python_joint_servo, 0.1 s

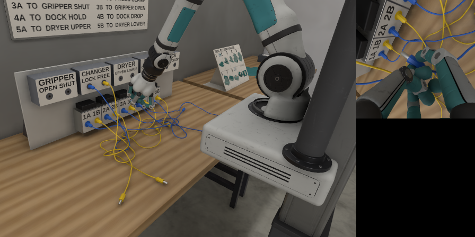R joints 2 29 122 -66 -2 -93, 619 -8 168, 50 2 -87, -81 38 -45, 27, tips 0 29 99, 14 -6 147, 16 22 108, -8 2 142, 15 4 119. Torso joints 784. Base. Camera -81 675 593, 51 -74 -45, -80 -60 9
arm.servo_j([0.031, 0.500, 2.136, -1.160, -0.037, -1.618])
arm.gripper.move(0.027)
arm.move_thumb(0.000, 0.029, 0.099)
arm.move_index(0.014, -0.006, 0.147)
arm.move_middle(0.016, 0.022, 0.108)
arm.move_ring(-0.008, 0.002, 0.142)
arm.move_little(0.015, 0.004, 0.119)
torso.move(0.784)
base.move(0.000, 0.000, 0.000)

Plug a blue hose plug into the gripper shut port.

arm.servo_j([-0.062, 0.473, 2.131, -1.025, 0.027, -1.657])
arm.move_thumb(0.000, 0.028, 0.100)
arm.move_index(-0.004, 0.001, 0.135)
arm.move_ring(0.006, -0.006, 0.132)
arm.move_little(0.016, 0.006, 0.116)
